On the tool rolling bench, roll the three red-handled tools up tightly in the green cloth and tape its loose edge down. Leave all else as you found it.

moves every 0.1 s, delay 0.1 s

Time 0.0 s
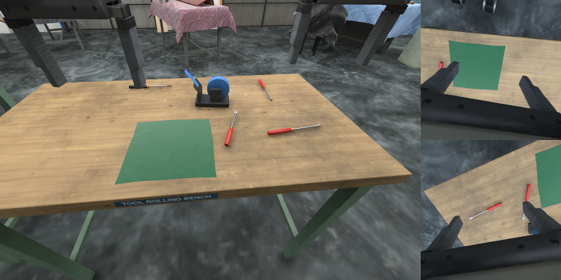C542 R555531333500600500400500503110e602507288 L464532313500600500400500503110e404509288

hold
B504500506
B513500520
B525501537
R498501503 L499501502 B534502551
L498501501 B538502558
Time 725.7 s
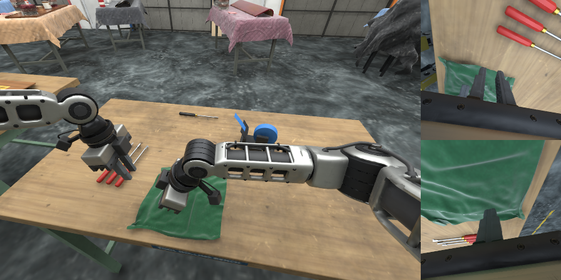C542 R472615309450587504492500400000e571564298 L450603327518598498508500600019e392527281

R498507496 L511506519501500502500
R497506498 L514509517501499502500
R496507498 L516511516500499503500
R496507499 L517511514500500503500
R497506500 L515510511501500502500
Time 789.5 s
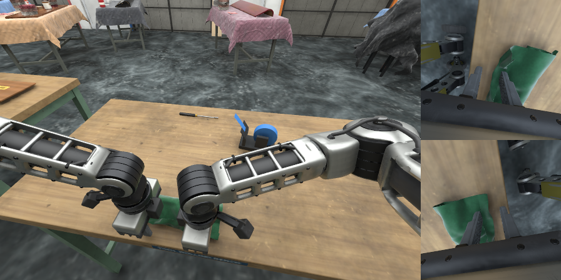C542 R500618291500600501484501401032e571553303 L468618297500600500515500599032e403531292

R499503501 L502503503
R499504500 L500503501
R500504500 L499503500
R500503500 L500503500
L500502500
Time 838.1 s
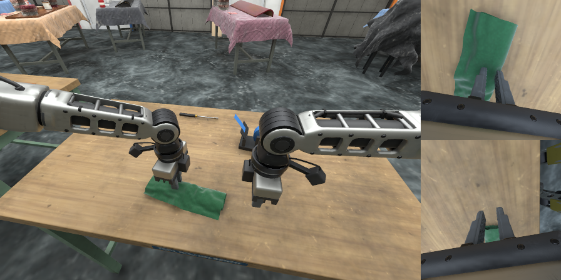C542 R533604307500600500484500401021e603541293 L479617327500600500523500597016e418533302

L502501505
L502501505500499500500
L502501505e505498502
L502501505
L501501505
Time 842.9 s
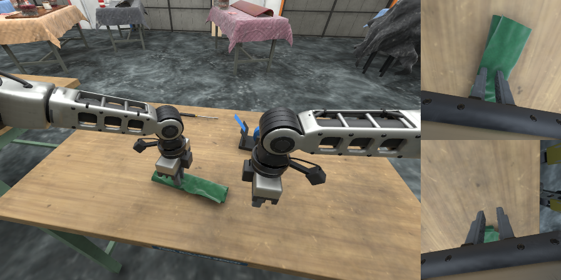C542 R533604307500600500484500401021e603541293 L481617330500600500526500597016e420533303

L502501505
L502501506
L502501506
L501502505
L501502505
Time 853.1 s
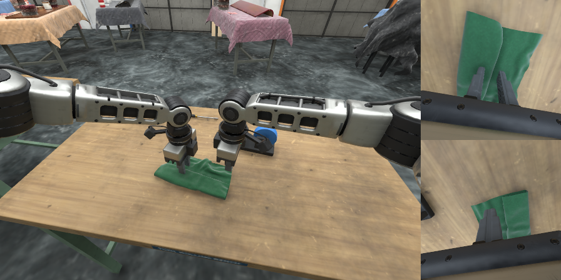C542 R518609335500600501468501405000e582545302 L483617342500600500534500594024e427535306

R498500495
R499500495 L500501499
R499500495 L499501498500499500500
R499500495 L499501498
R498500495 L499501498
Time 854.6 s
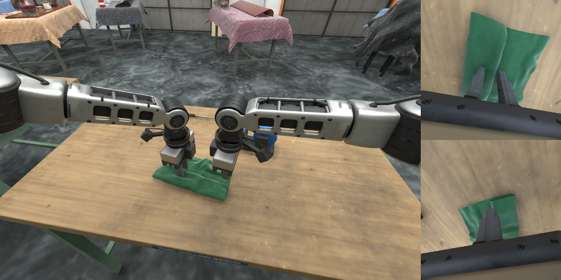C542 R515608327500600501468501405000e583544302 L482617338500600500533500594024e424533305

R499500496 L498500495
R499500496 L498500495
R499501496 L498500495
R499501497 L499500495
R499501498
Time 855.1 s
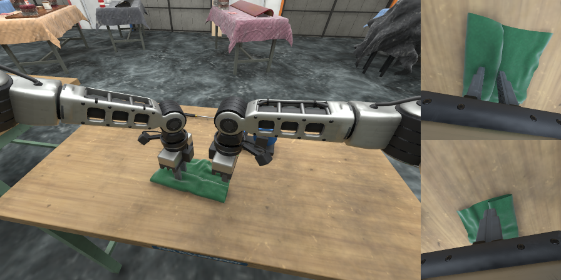C542 R515609325500600501468501405000e583544302 L481617335500600500532500595024e423533304

hold
hold
hold
L499501498
R500500499 L498501496
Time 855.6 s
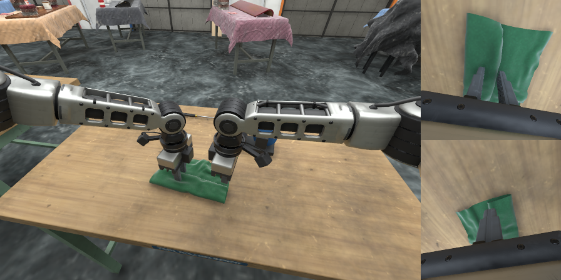C542 R515609324500600501468501405000e583544302 L481617334500600500532500595024e422533304

L498500495
R500500499 L498500494
L498501495
R499500499 L498501495500499500500
L498502495
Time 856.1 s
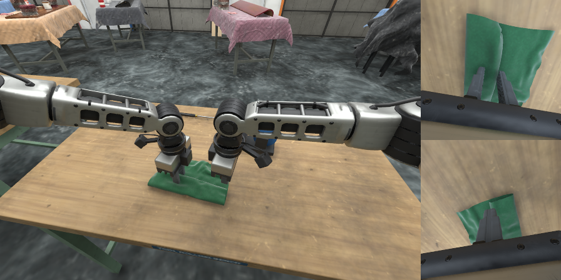C542 R515609324500600501467501405000e583544302 L480617332500600500532500595024e420532303

L498501495
R500501499 L497501494
L497501494
L498501495
R500500499 L498501495
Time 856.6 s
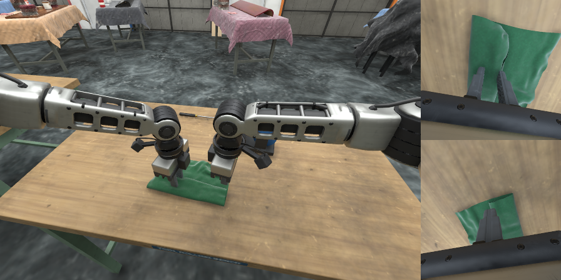C542 R514609323500600501468501405000e583545302 L479617329500600500532500595024e418532302

L498501495
L498501495
R499500499 L498501495
L498501495
L497501495
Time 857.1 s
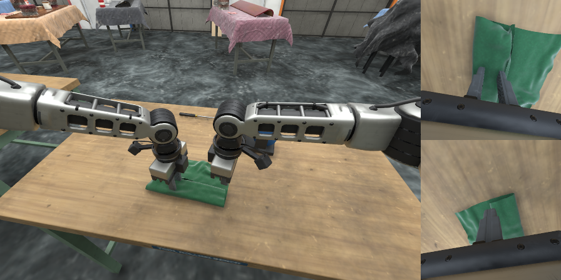C542 R514609323500600501468501405000e583545302 L478617326500600500532500595024e417532301

L497502496500499500500
L498502496
R500500499 L498501495e498497499
L498501495e498497499
L499502495e498499499
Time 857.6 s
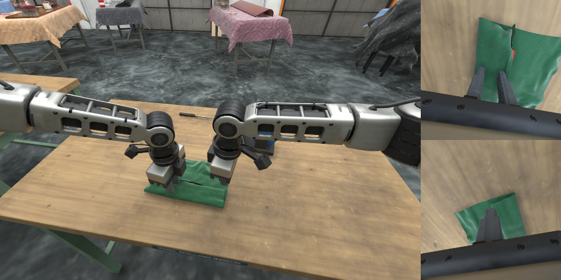C542 R514609323500600501468501405000e583545302 L477617323500600500531500595024e415531301

L498501495
R500500499 L498501495
L498501495
L498501495
hold
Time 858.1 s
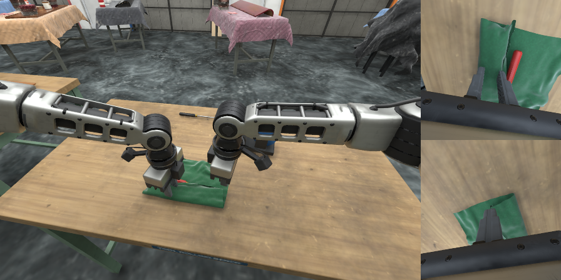C542 R514609322500600501468501405000e583545302 L476617321500600500531500595024e414531300

hold
hold
hold
R497501501500499500500 L500496500500499500496
R495502503500498500500 L500490500500499500490
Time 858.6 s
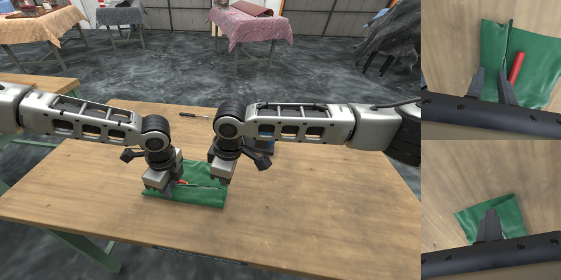C542 R514609322500600501468501405000e582545302 L476616320500600500530500595021e414530300

R494503504500498500500 L501489501
R493503504500498500500 L500492502500499500500
R492502504500497500500 L499496505500498500500
R490501505500497500500 L497498508500497500495
R488502505500497500500 L494499512
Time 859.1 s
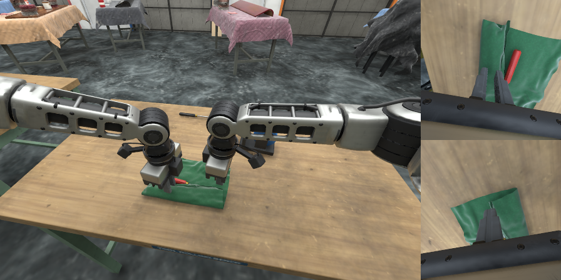C542 R510610324500600500472500404000e578546303 L476612321500600500528500596008e413529299

R488502505500497500500 L492499515500498500500
R489502506500497500500 L492500516500497500500
R490503506500498500500 L492500515500498500492
R492503505500498500500 L493500512500498500500
R494503503500497501500 L495501508500498500500
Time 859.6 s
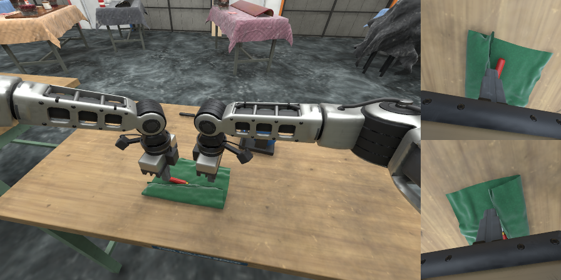C542 R504612327500600500477500403000e571547304 L471612329500600500524500597000e412529299

R497505502 L497503505
R498507501500499500500 L499504502500499500500
R499508500 L499506501e502499501
R500508500500499500500 L499507500500499500500
R500506500 L500506501
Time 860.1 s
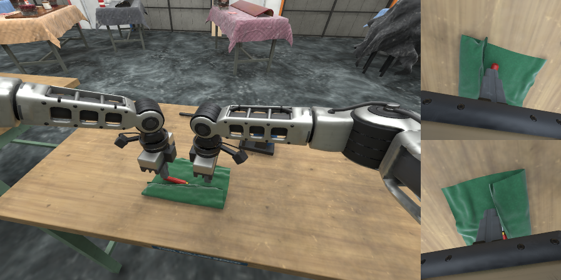C542 R503615328500600500480500402000e570548304 L470614331500600499521500598000e413530299

R500504500501499500500 L500506500500499500500
R499503500
R499501499 L499501499
R499500496 L499500497
R500500495 L499500495
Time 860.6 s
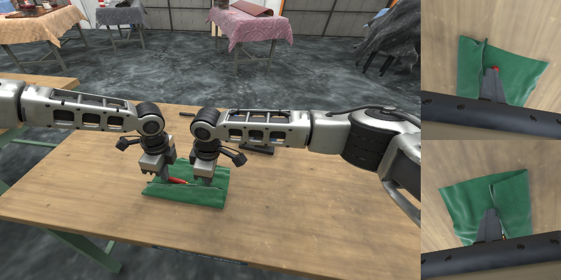C542 R502616328500600500481500402000e569549304 L470616331500600499520501598000e412530299

R500500494 L499500495
R499500493 L499500494
R499500492e500497500 L499500492
R499499491 L499500492
R498499490 L499500492
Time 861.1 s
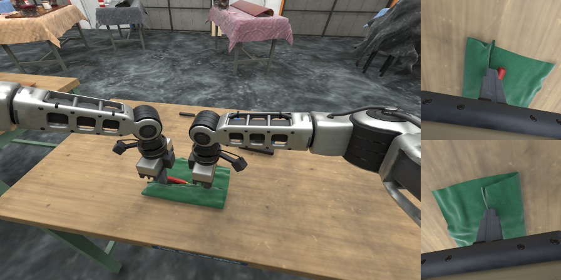C542 R502617324500600501481500402000e570549304 L469617327500600500520500598000e411530298

R498501489 L498500491
R498501489 L498500491
R499500488 L498500490
R499500488 L498500490
R498500489 L497500490
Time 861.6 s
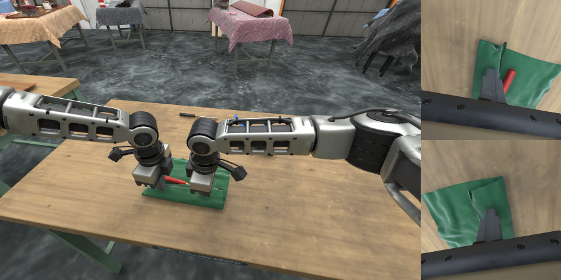C542 R501617318500600501481501402000e571550303 L468617322500600500520500598000e408530296

R497501490 L498500490
R497501490 L498500490
R498500490 L498500491
R499499491 L499500491
R499499492 L499500492
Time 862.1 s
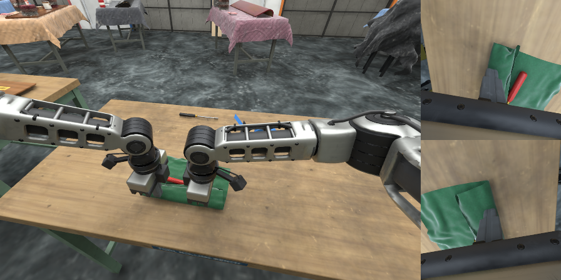C542 R500617312500600501481501402000e571551303 L467617317500600500520500598000e406530295

R499500493 L499500493
hold
R500500499
hold
hold
R501494500500500500514 L500495501500500500514
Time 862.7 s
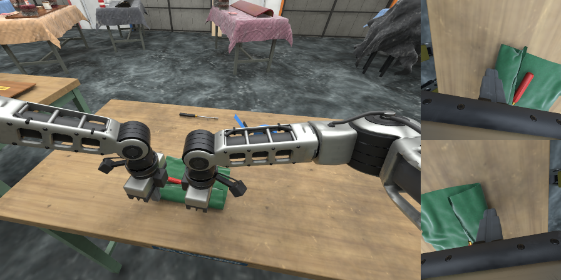C542 R500617309500600500481500402000e571551303 L467617315500600500520500598000e405530294

R501489501500500500509 L500490501500500500509
R502491502 L499490502
R503494502 L498493503500500500505
R505497504500500500505 L498497506
R507499506500500500509 L498500508500500500504
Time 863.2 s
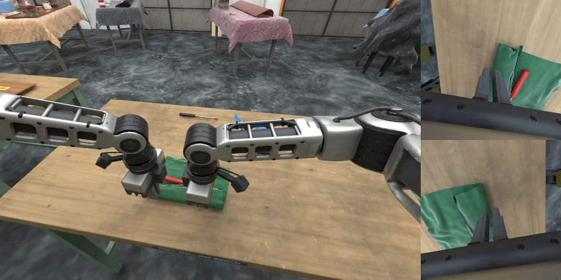C542 R501613310500600500481500402008e573549303 L466613316500600500520500598013e404529293

R509501508 L497501509
R512501511500500500504 L495500511500500500504
R515502513 L495500514
R517502515500500500505e512496498 L495501517500500500505
R519504517e513496498 L494502519
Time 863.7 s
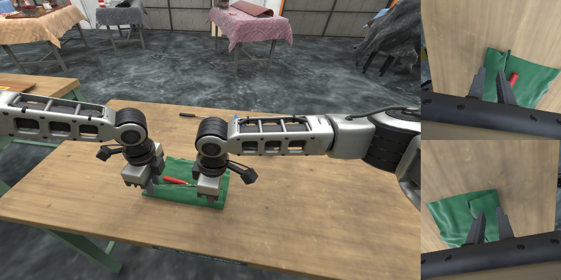C542 R507614316500600500481500402026e578548302 L464613322500600500520500598026e405529294

R519505517 L493502519e503499502
R512503510 L495501512
hold
hold
hold
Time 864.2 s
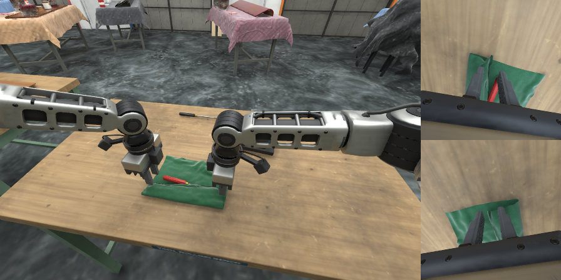C542 R514614322500600500481500402026e582547302 L462613329500600499520500598026e405528294

R500505500 L500506500
R500510500 L500512500
R501511500 L499512500
R501509500 L499510500
R501506500 L500508499
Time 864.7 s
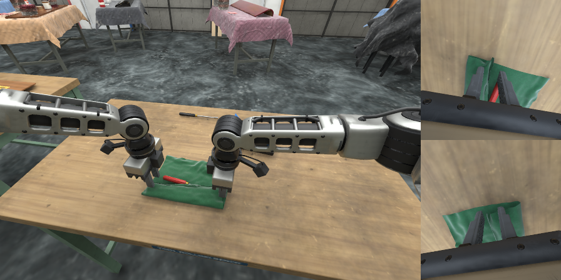C542 R514618322500600500481500402026e582549301 L461617328500600499520501598026e406531295

R500504501 L500505499
R500502501 L500503499
hold
L500500500
R500500500500500500495 L500500500500500500495
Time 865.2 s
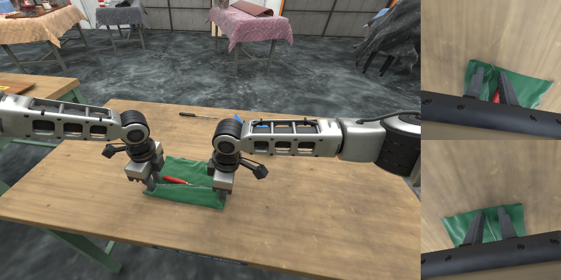C542 R514620322500600500481500402026e582550301 L462619328500600499520500598026e406532295

hold
hold
R501500500
hold
hold
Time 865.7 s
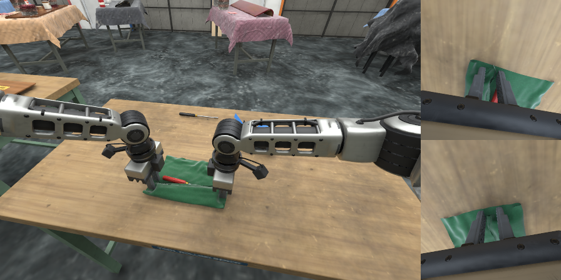C542 R514620322500600500481500402021e582550301 L462619328500600499520500598021e406532295

L499499500
hold
L500500500
hold
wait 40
R500500500500500500494 L500500500500500500495
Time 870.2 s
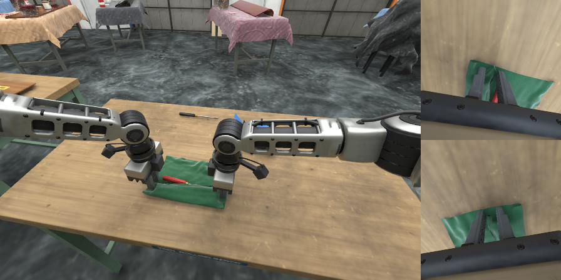C542 R514620322500600500481500402021e582550301 L461619328500600499520500598021e406532295

L500500499
hold
hold
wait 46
R500500500500500500495 L500500500500500500494
hold
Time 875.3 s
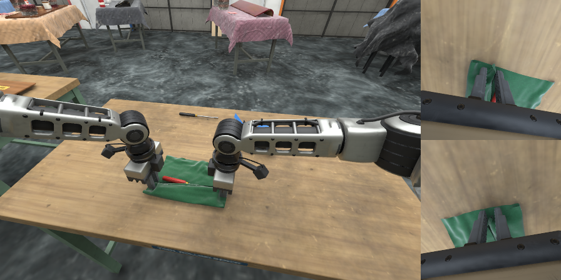C542 R514620322500600500481500402014e582550301 L461619328500600499520500598016e406532295

L500500499
hold
L499500500
R500499501500500500497 L499500500500500500497
hold
